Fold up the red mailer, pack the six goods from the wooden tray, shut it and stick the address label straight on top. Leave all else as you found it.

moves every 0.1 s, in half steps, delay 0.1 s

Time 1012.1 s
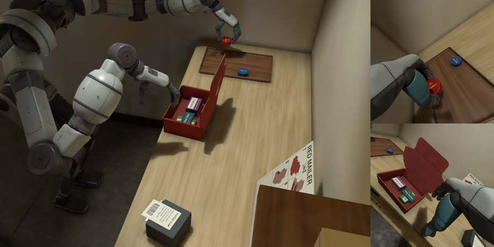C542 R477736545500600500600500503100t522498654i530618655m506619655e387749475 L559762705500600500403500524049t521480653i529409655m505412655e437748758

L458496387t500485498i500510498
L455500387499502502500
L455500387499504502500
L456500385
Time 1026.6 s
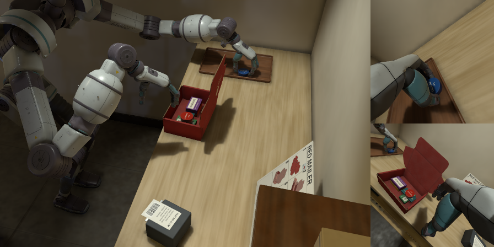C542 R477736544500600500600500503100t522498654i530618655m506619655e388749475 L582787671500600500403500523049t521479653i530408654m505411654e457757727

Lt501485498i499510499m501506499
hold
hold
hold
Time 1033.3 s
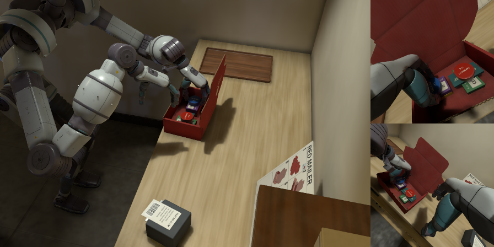C542 R477736544500600500600500503100t522498654i530618655m506619655e387749475 L516776597500600500405500532049t522479653i530408655m506412655e455773703

hold
Li500499500
Lt500501500i500499500m500499500
Lt500501500i500498500m500498500
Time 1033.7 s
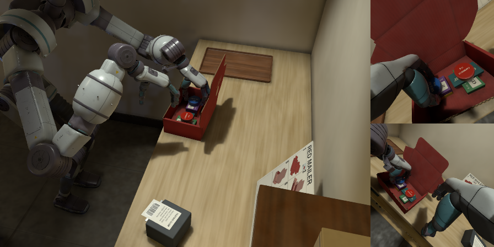C542 R477736544500600500600500503100t522498654i530618655m506619655e387749475 L516776597500600500405500532053t522481653i530407655m506410655e455773703

Lt500505500i500494500m500493500
Lt500508500i500491500m500488500
Lt500510500i500490500m500486500
Lt499506500
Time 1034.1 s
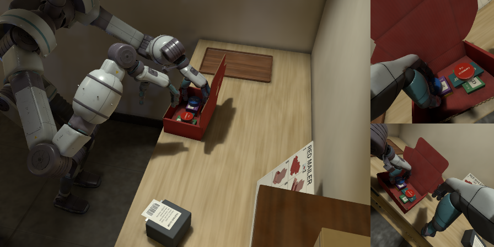C542 R477736544500600500600500503100t522498654i530618655m506619655e387749475 L516776597500600500405500532070t522488653i530398655m505399655e455773703

Lt499502500
L500498500
L500474500t500499500
L500438503t500499500
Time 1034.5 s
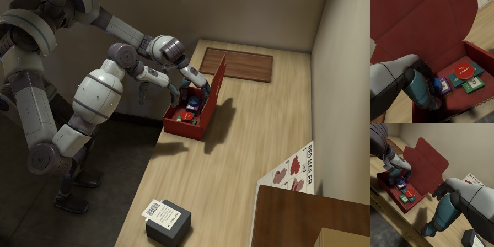C542 R477736545500600500600500503100t522498654i530618655m506619655e387749475 L516776597500600500405500532076t521491653i530395655m505395655e455773703

L499412520500508500500e532462506
L498406546500516500500e528456535
L498414575500524500500
L498424597500530500500
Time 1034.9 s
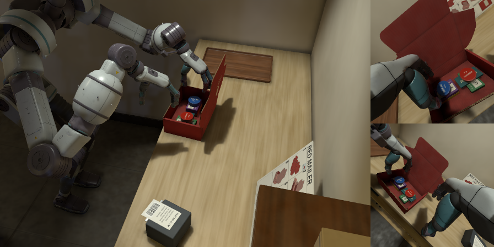C542 R477737544500600500600500503100t522498654i530618655m506619655e387749475 L516758604500600500408500540075t521490653i530395655m506394655e460766705

L498428607500534500500
L495430607500534503500
L496434602500532503500
L497438592500530503500
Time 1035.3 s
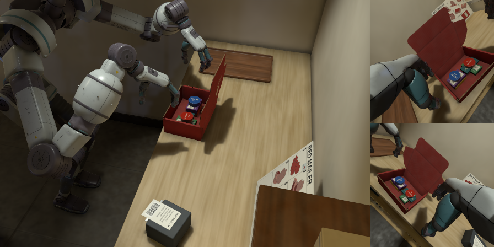C542 R477736545501600500600499503100t522498654i530618655m506619655e387749475 L515743625501600500420500560075t521490653i530395655m506394655e459758724

L498458564499520502500
L499482528
L500498506502502501500
hold
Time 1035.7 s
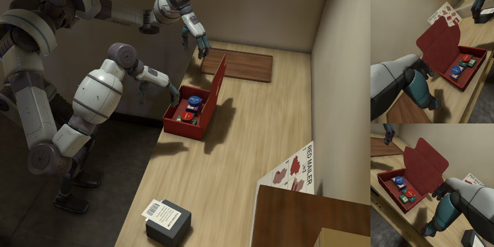C542 R477736545501600500600499503100t522498654i530618655m506619655e388749475 L514736636500600500428501569075t521490653i530395655m506394655e456752734

L501500498
hold
hold
hold
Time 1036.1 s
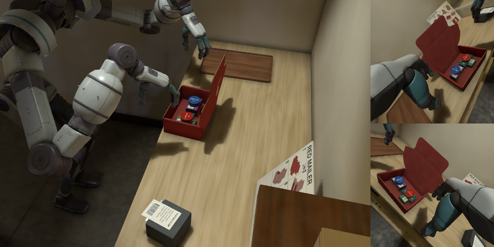C542 R477736544500600500600500503100t522498654i530618655m506619655e388749475 L514736636500600500428500570075t521490653i530395655m506394655e456752734

hold
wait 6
R517490496500476494500i500499500m500499500 L512490492497522495500t500498500i500501500m500502500
R532478493498454487500t499503500i500495500m500496500 L523478486492546488500t500495500i500504500m500505500
R540472490497444485500t499506500i500492500m500492500 L530472481491556487500
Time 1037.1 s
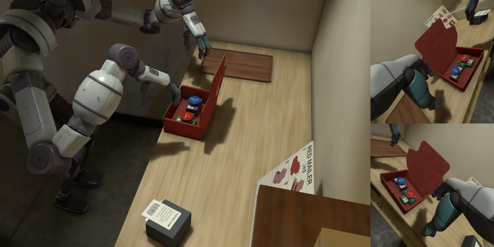C542 R480734544504600499598496519099t522498654i530617655m506618655e387748474 L517733634504600497440505580072t521488653i530396655m506396655e457751734

R542472491499442483500t499510500i500490500m500490500 L530474481491556487500i499502500m500501500
R542474491499442483500t500509500i500489500m500489500 L530472481491556487500t500490499i499506499m500503499
R542474491499442483500t500509500i500490500m500489500 L530472481489556485500t500499500i500501500m500501500
R543474493500442484500t500509500i500495500m500495500 L531476479489556488500t500494500i500505500m500503500
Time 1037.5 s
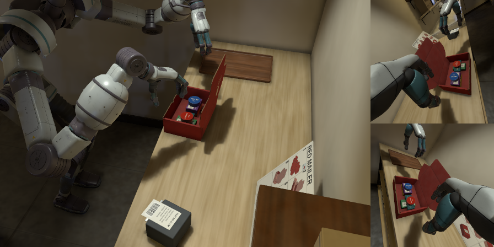C542 R490728542516599502580486558075t521509654i530604655m506605655e388747474 L523727630512599487479515597060t521481653i529401654m506400654e461750729

R546476492500442484500t500498500i501500500m500500499 L535478478489556488500t500504500i500498500m500499500
R549478492502444486500t500503500i500495500m500498500 L538480475489556488500t500503500
R552480492505444485500t500498500i500499500m500498500e559504533 L540484472489556491500
R556484493506444487500t500502499i500498500 L544488467488556492500
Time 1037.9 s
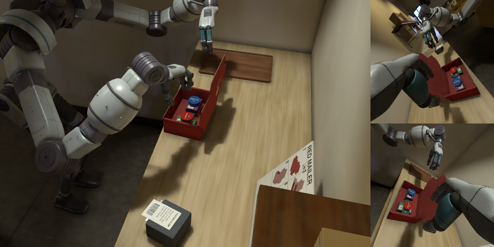C542 R500723541524596512547478585068t521512654i530600655m506602655e398746478 L531723624512596474522523595064t521484653i530400654m506399654e469746718

R562488496508442488500t500503499 L547492464488556495500
R565490498509442489500 L550494461488556495500
R569494499509444489500t500507500i500495500m500497500 L551498459488556495500e549428428
R571498501508444491500t500501500i500501500m500499500 L551502457488556495500e548404441
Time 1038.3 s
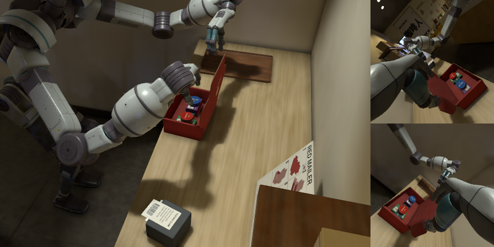C542 R514721541524593529505469595065t521515653i530600655m506601655e415743489 L541722615501592462559530575065t521484653i530399654m506399654e479736700

R567506502508446491500i500501500 L548510462490552496500e544392446
R546538505505462494500m500501500e549464529 L532540472493536496500e525432468
R523572507501480498500e507494504 L513568485497516497500e504488493
R503586505 L498586493500506497500e492528506
